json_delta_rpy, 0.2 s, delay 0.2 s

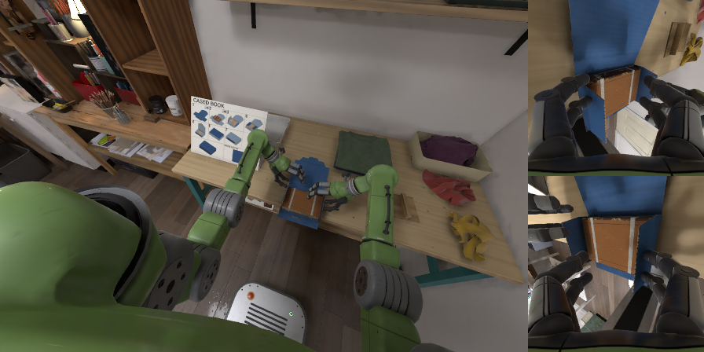R 529 -61 93, -1 56 -83, 1 -83 -56, 76, tips 18 -46 147, 18 46 146, -18 47 147, -18 -46 147. L 594 60 86, 1 -67 -74, 1 -74 67, 76, tips 18 46 147, 18 -46 147, -18 -45 146, -18 45 147. Base. Camera 104 26 737, 57 21 -79, 34 -94 0

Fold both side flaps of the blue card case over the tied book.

{"right": {"position": {"x": -0.3, "y": 10.6, "z": -2.2}}, "left": {"position": {"x": 0.4, "y": 0.2, "z": -1.3}, "grip": 0.61}}
